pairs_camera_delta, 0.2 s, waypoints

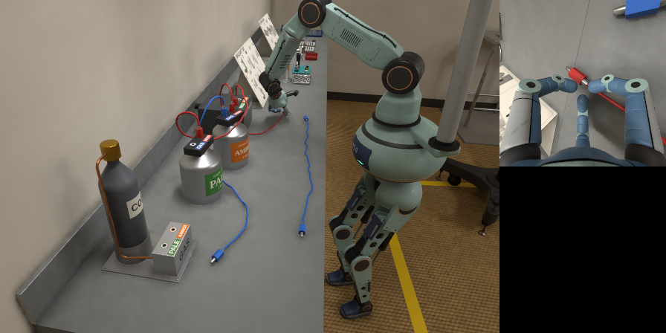R 165 -276 1702, 32 35 88, -39 90 -21, 19, tips 0 -18 132, 15 9 132, -15 8 132. Base. Camera 1516, 1 -85 -53

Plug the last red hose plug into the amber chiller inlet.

position x=+3 y=+4 z=+11 rotation rx=+0.0 ry=-3.5 rz=-2.1 grip=+1 thumb thumb_x=+0 thumb_y=-1 thumb_z=+1 index index_x=+1 index_y=+0 index_z=+1 middle middle_x=-1 middle_y=+0 middle_z=+1
